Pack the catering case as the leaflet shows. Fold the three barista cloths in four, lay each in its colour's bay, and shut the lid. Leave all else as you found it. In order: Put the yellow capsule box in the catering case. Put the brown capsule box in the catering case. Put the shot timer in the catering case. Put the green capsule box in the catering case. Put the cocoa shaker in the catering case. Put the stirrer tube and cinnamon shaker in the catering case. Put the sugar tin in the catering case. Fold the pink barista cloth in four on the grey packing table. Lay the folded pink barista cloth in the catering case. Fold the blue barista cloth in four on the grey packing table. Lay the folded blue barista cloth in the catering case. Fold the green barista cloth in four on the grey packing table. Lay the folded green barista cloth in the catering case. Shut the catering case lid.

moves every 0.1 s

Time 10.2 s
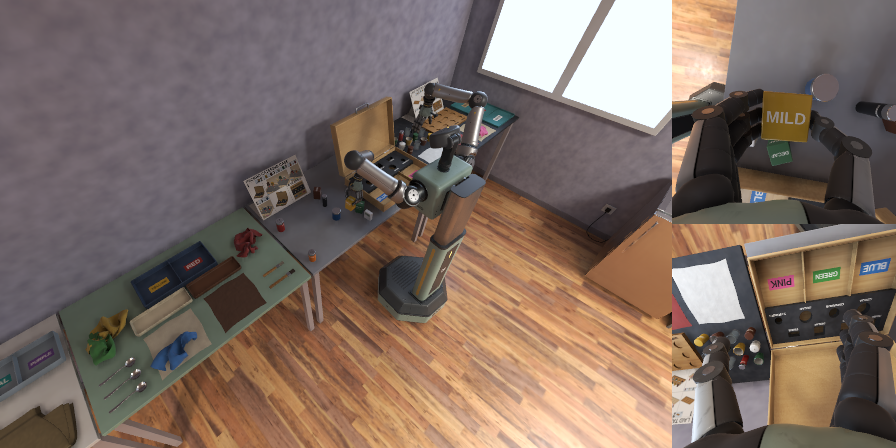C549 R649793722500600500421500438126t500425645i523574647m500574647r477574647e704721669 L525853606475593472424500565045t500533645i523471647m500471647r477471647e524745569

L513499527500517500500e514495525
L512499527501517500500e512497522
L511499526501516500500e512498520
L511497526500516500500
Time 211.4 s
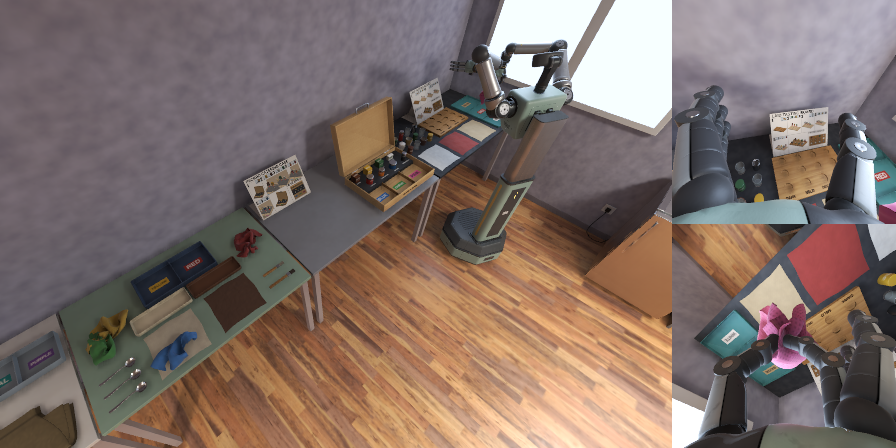C549 R812788852500600500401500486000t500488643i523577645m500505643r477578645e872703808 L726737837456517588589500545126t500576645i523426647m500426647r477426647e714683733

R500488499e498487503 L500488499e501485506
L501496499
hold
hold
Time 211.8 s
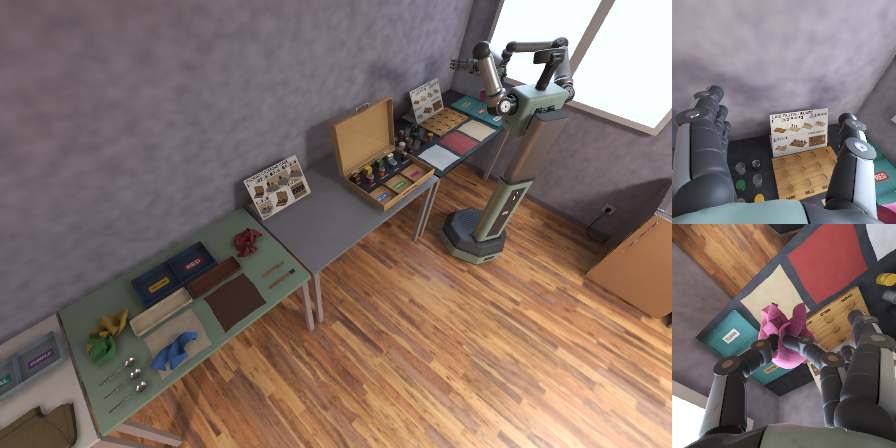C549 R812787852500600499401500486000t500488643i523577645m500505643r477578645e872699808 L726736837456517588589500545126t500576645i523426647m500426647r477426647e714679734

hold
hold
hold
hold
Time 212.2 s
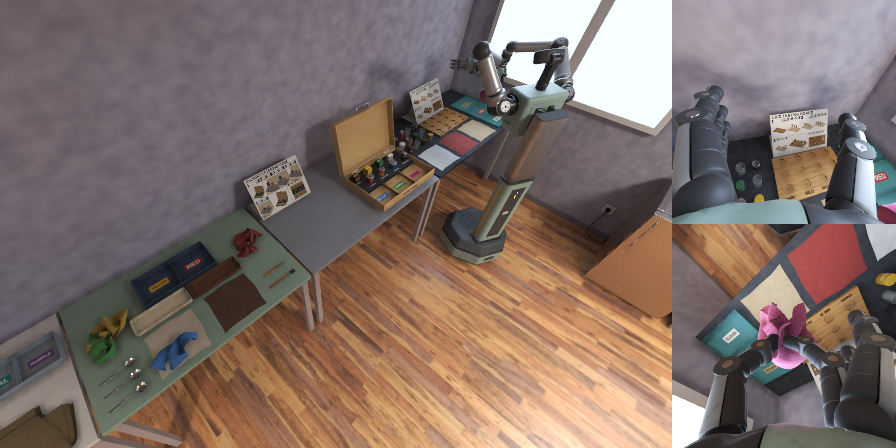C549 R812786852500600500401500486000t500488643i523577645m500505643r477578645e872699808 L726736837456517588589500545126t500576645i523426647m500426647r477426647e714679734

R500499497500497500500 L498503496497499498500
R499499494500493500500 L495509493494497495500
R498498491500489500500 L492514490491495493500
R498497490500487500500 L490517487488494491500
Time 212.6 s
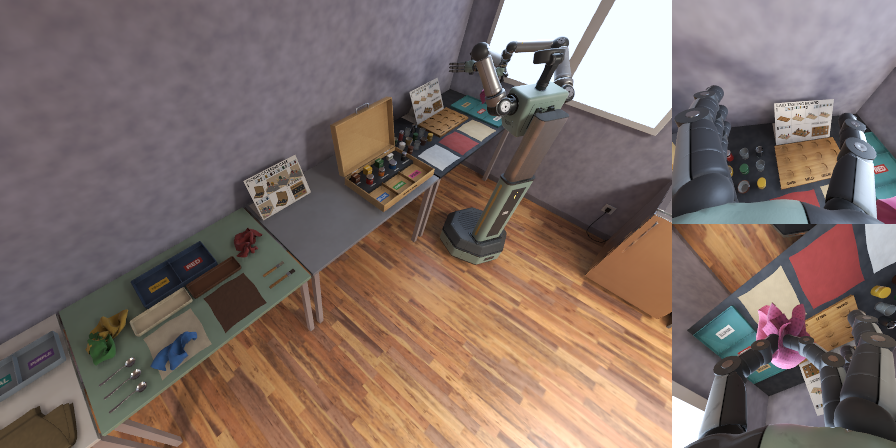C549 R811786849500600500403500474000t500488643i523577645m500505643r477578645e872698808 L723741834453530583587497550126t500576645i523426647m500426647r477426647e712680732

R498497490500486500500 L491518486487494490500
R497496489500486501500 L492519485487494489500
R497496489500486501500 L491519486487494490500
R498497490500485500500 L490519487487494490500
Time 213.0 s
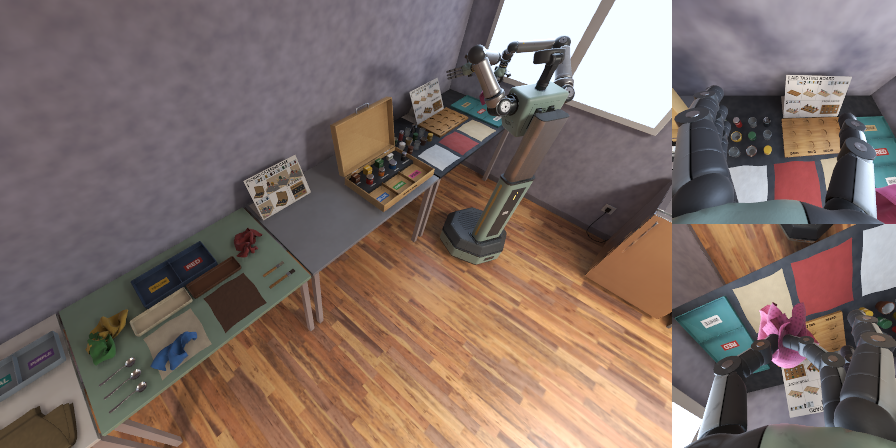C549 R810785845500600500411500454000t500488643i523577645m500505643r477578645e873697806 L719750828453552571581494558126t500576645i523426647m500426647r477426647e707682730

R499498491500485500500 L489519487487494490500e490506498
R499498491500486500500 L489519487486494489500
R499498490500486500500 L490518487487494490500
R499497489500486500500e499494495 L491518488487493490500
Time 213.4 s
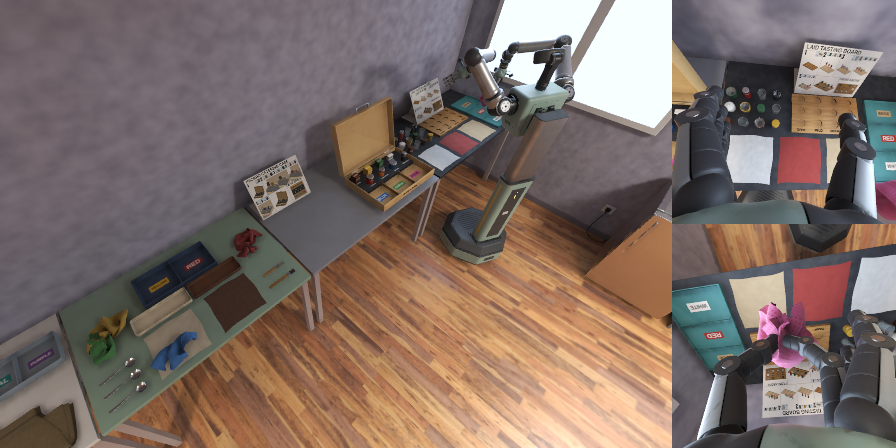C549 R809785841500600500424500435000t500488643i523577645m500505643r477578645e874695805 L714759822457572554574494566126t500576645i523426647m500426647r477426647e702685729

R499497489500486500500e499494494 L491519488487493490500
R499497490500485500500e498495496 L490521487487494490500
R498497491500485500500 L490521488487494490500
R497498491500486500500 L491520488487494489500
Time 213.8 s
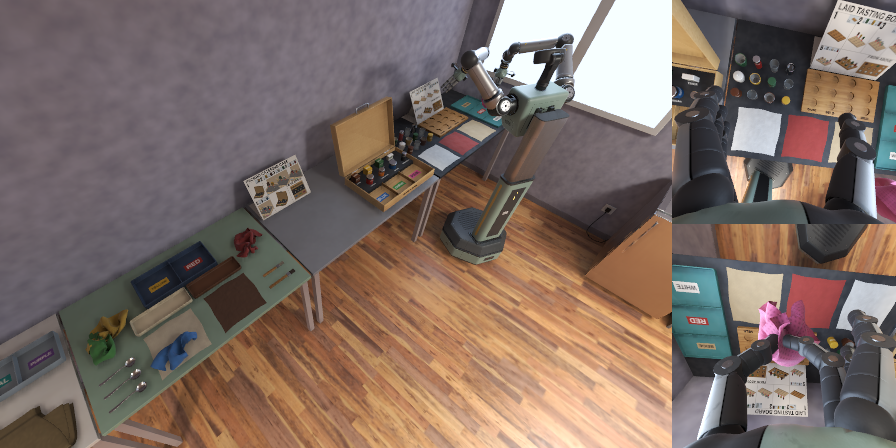C549 R808784838500600500440500420000t500488643i523577645m500505643r477578645e874692803 L710769817466587535567497574126t500576645i523426647m500426647r477426647e698689730

R498498491500486500500 L492519489488494489500
R499497490500486501500 L494518489489494489500
R499496489500486501500 L499517490492493488500
R499496489500485500500 L503516491495492486500
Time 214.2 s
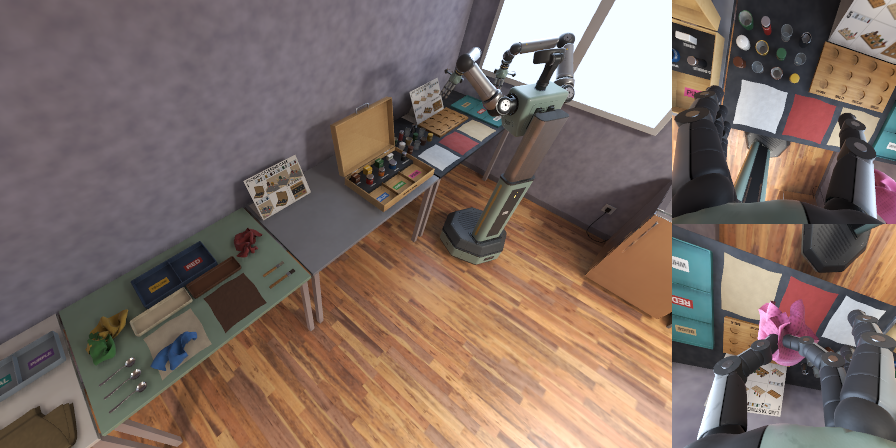C549 R807783834500600500459500409000t500488643i523577645m500505643r477578645e874691801 L708778812480596519558496581126t500576645i523426647m500426647r477426647e694694732

R498497489500485500500 L505515493497491485500
R497498489500486500500 L505516493497491485500
R498498490500486500500 L505516494497492485500
R499498490500486500500e497495495 L506516495497492484500e488516497
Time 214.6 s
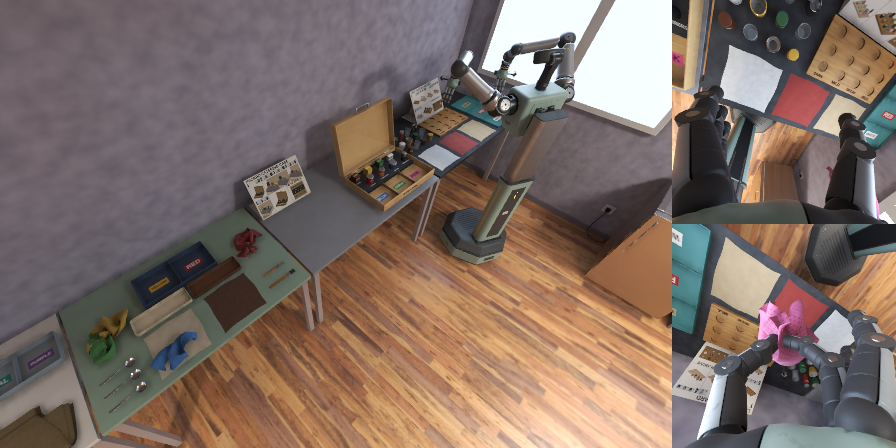C549 R806782830500600500480500402000t500488643i523577645m500505643r477578645e874689800 L710785810501599513545487588126t500576645i523426647m500426647r477426647e688702730

R499498490500486500500e497495495 L507516494497491485500
R499498490500486500500e497496496 L507514493497491485500
R499497490500486501500 L507515494497492485500
R499497491500485501500 L506516494497492485500e485527496
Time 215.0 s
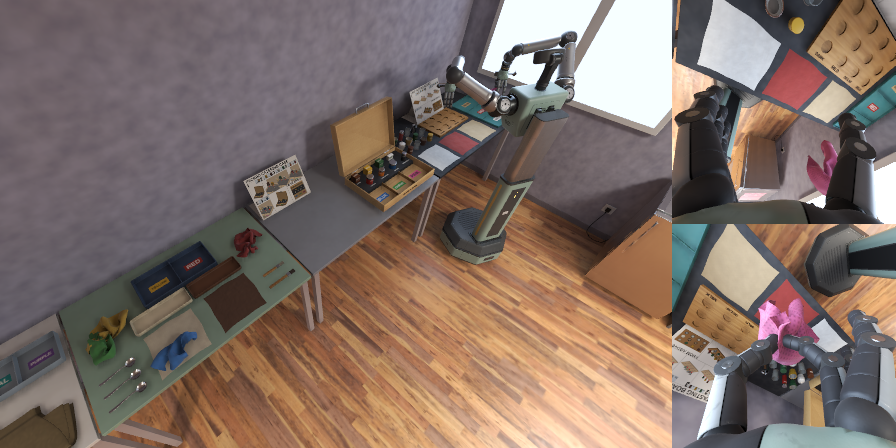C549 R805781826499600500502500400000t500488643i523577645m500505643r477578645e874686797 L714793808522597510529483594126t500576645i523426647m500426647r477426647e682710727

R499498491500485500500 L506517494497492485500e484531495
R499498491500486500500 L505518495497492484500
R499498491500488500500 L506517495497491484500
R500498492500489500500 L507516494497491485500
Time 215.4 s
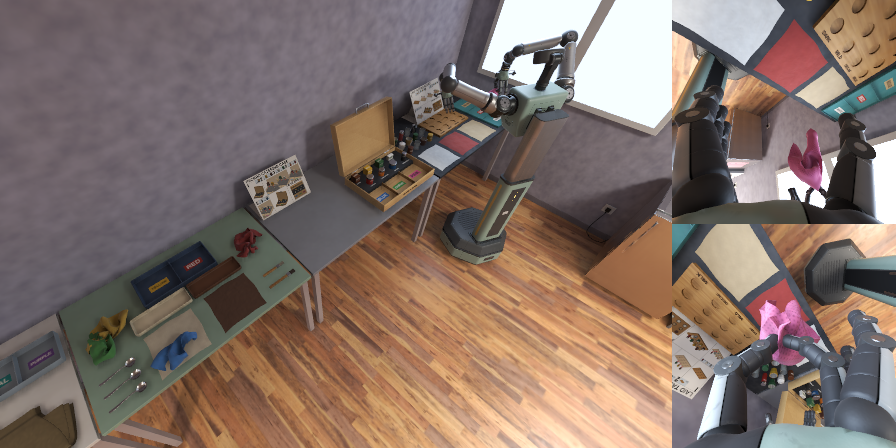C549 R804781822500600500522500403000t500488643i523577645m500505643r477578645e874685796 L716800806543590510512483598126t500576645i523426647m500426647r477426647e676722724

R500498493499492500500 L507515493497492485500
R501498495499495500500 L507516493497492485500
R501499498 L507516494497491485500
L506517495497491485500
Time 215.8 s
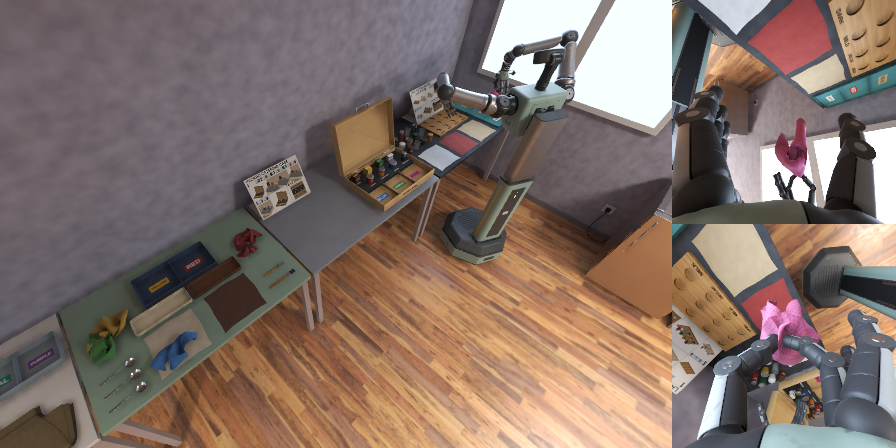C549 R803780821500600499529499404000t500488643i523577645m500505643r477578645e873684795 L719808803561578513496486599126t500576645i523426647m500426647r477426647e672732718

L505518494497491484500
L506518493498492484500
L507518493498492485500
L507517493497491486500
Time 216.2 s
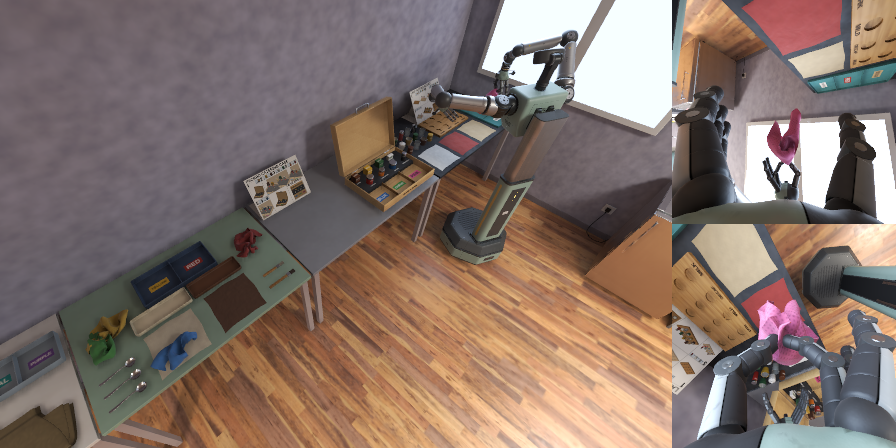C549 R803780821500600499528499404000t500488643i523577645m500505643r477578645e873684795 L722816801575563519481493598126t500576645i523426647m500426647r477426647e670742713

L507515493497492487500
L506512495498494489500
L504508496499495492500
L503505497500497495500
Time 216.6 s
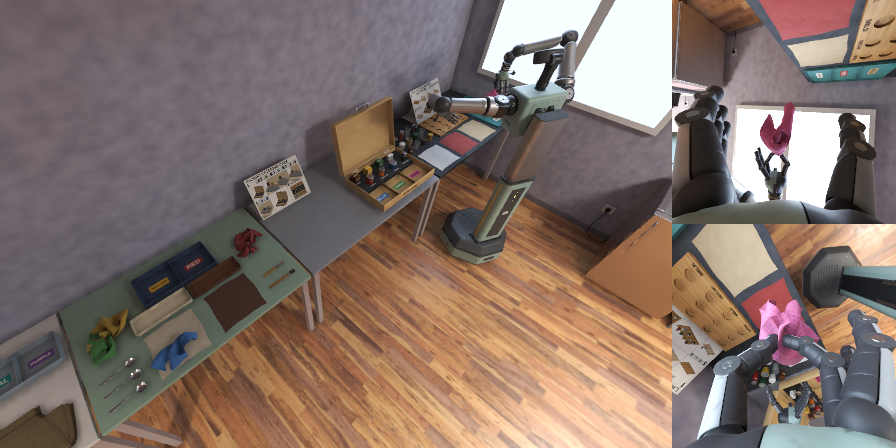C549 R803780821500600499528499404000t500488643i523577645m500505643r477578645e873684795 L723820799582552524472499596126t500576645i523426647m500426647r477426647e669748708

L502502498500498497500
hold
L502499499500500500500
hold
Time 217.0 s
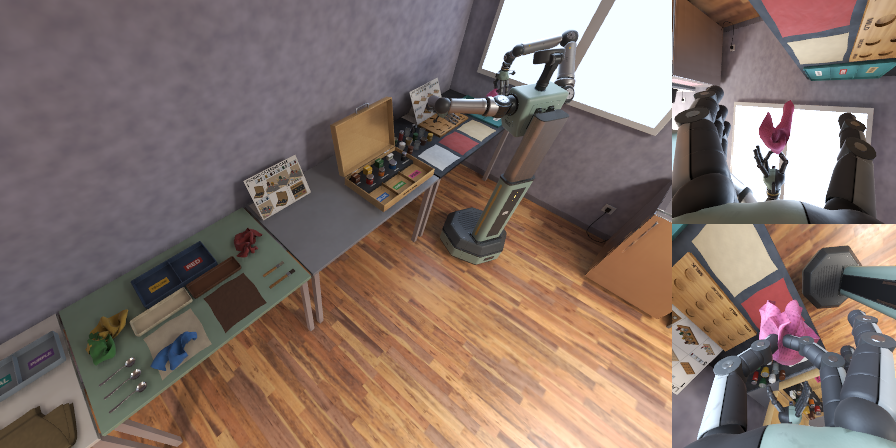C549 R803780821500600499528499404000t500488643i523577645m500505643r477578645e873684795 L724821799583550525471500596126t500576645i523426647m500426647r477426647e669749708

hold
hold
hold
R503499499 L502499500
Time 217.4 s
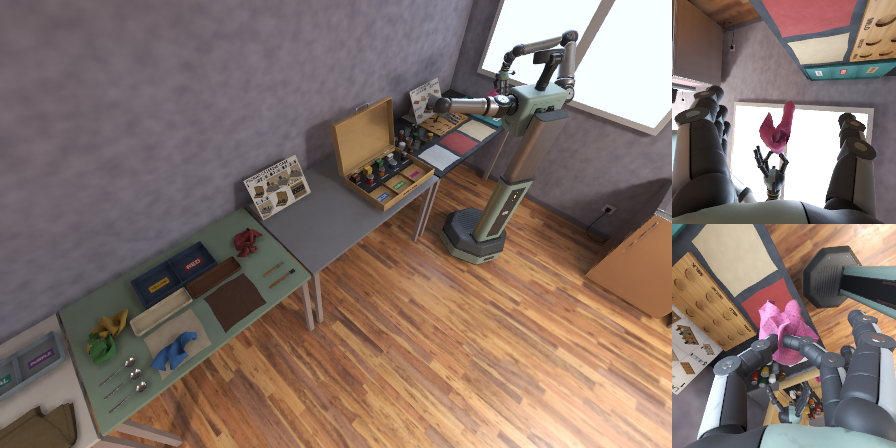C549 R803780821500600499528499404000t500488643i523577645m500505643r477578645e873684795 L724821799583550525471500596126t500576645i523426647m500426647r477426647e669748708

hold
hold
hold
hold
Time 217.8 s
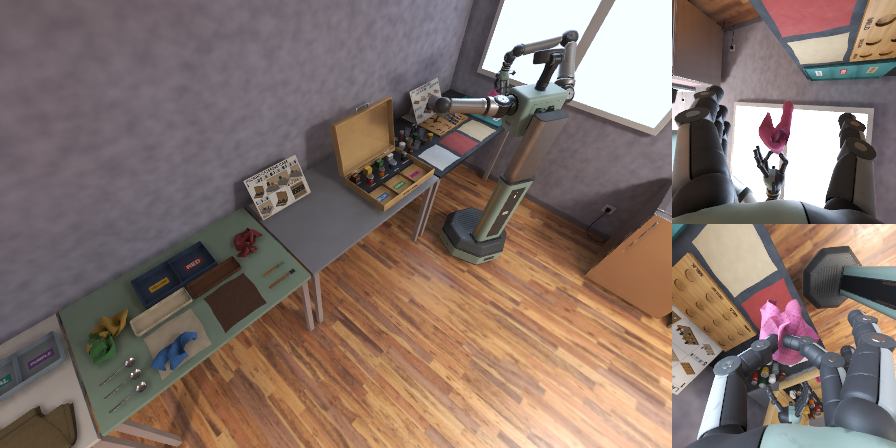C549 R804780821500600499528499404000t500488643i523577645m500505643r477578645e873684795 L724821800583550525471500596126t500576645i523426647m500426647r477426647e669748708

hold
B499502501
B497508505
B494516511
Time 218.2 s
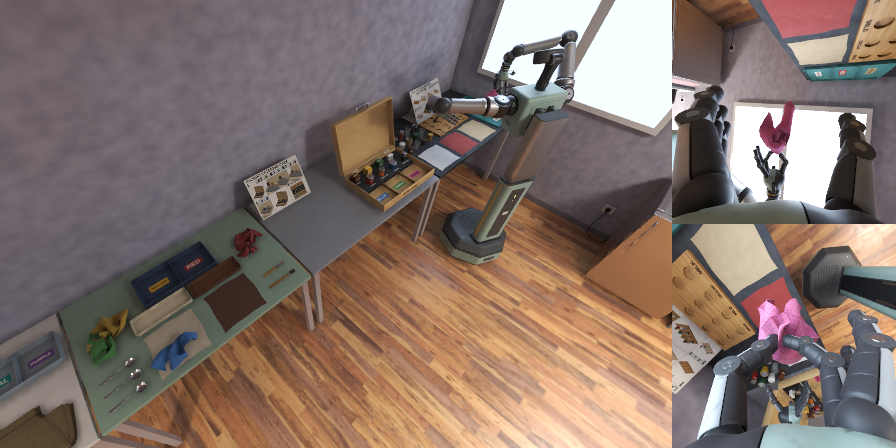C549 R801780820500600499529499404000t500488643i523577645m500505643r477578645e872684795 L722821798582551526470500595126t500576645i523426647m500426647r477426647e668748706

R498499497501500500500 B490524517
B487532522
B484539527
B481545531
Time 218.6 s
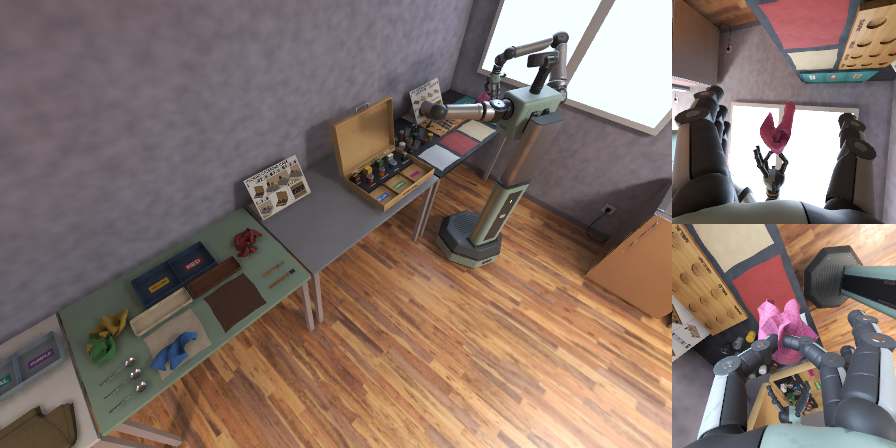C549 R780780808500600500536500407000t500488643i523577645m500505643r477578645e855684789 L702821780580550532463500593126t500576645i523426647m500426647r477426647e657748687

L500499498 B478550534
B477554537
B475557540
B474559542
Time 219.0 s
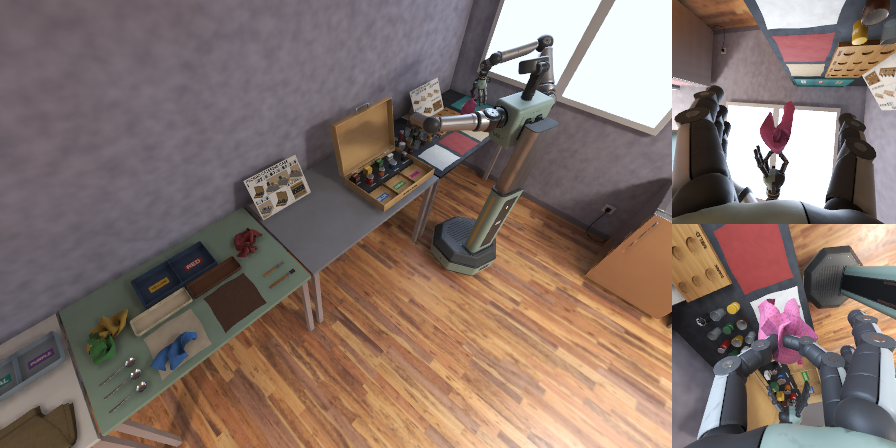C549 R748780785500600500547500412000t500488643i523577645m500505643r477578645e826684776 L674821748576550541453500588126t500576645i523426647m500426647r477426647e640748652

B474560542
R502499498 B474559541
B475558540
B476556539
